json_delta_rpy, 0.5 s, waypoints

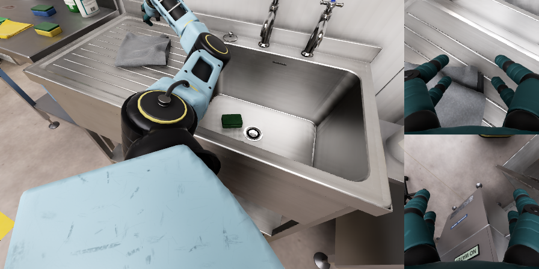R 418 -242 1033, 0 0 -100, 0 100 0, 112, tips 19 -66 131, 19 66 131, -19 66 131, -19 -66 131. L 195 897 995, 15 72 -68, 98 -21 0, 63, tips 19 40 131, 19 -39 131, -19 -40 131, -19 39 131. Camera 78 71 1301, 20 56 -80, 94 -34 0

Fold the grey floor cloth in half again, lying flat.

{"right": {"position": {"x": 0.1, "y": 0.1, "z": 0.0}, "rotation": {"roll": 0.1, "pitch": 0.0, "yaw": 0.0}, "thumb": {"thumb_x": 0.0, "thumb_y": 0.1, "thumb_z": 0.0}, "index": {"index_x": 0.0, "index_y": -0.1, "index_z": 0.1}, "middle": {"middle_x": 0.0, "middle_y": -0.1, "middle_z": 0.0}, "ring": {"ring_x": 0.0, "ring_y": 0.1, "ring_z": 0.0}}, "left": {"position": {"x": 4.4, "y": 24.1, "z": -20.6}, "rotation": {"roll": 1.0, "pitch": -0.6, "yaw": -0.5}, "grip": 0.38, "thumb": {"thumb_x": 0.0, "thumb_y": -7.7, "thumb_z": 0.0}, "index": {"index_x": 0.0, "index_y": 9.4, "index_z": 0.0}, "middle": {"middle_x": 0.0, "middle_y": 9.4, "middle_z": 0.0}, "ring": {"ring_x": 0.0, "ring_y": -9.4, "ring_z": 0.0}}}
